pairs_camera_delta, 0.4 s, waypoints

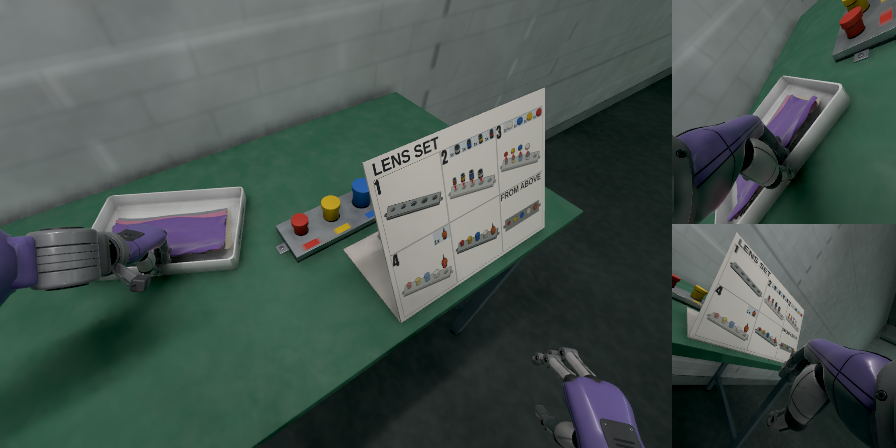R 296 232 432, 10 19 98, 18 -97 17, 52, tips 15 14 124, 24 80 126, 6 81 125, -10 40 66. L -347 85 594, -20 61 77, -13 76 -64, 0, tips 17 -40 124, 23 -54 126, 6 -50 125, -10 -43 56. Base. Head 12 50. Camera 540, 0 -64 -77

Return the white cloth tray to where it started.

R: position x=+0 y=+0 z=+0 grip=+1 thumb thumb_x=+0 thumb_y=+0 thumb_z=+0 index index_x=+0 index_y=+0 index_z=+0 ring ring_x=+0 ring_y=+0 ring_z=-1 | L: position x=-12 y=-14 z=+12 rotation rx=+0.2 ry=+6.0 rz=+7.2 thumb thumb_x=+5 thumb_y=-43 thumb_z=-27 index index_x=-4 index_y=+22 index_z=-11 middle middle_x=-1 middle_y=+20 middle_z=-13 ring ring_x=+0 ring_y=+0 ring_z=+0 | base forward=+0 left=+0 turn_left=+0.0
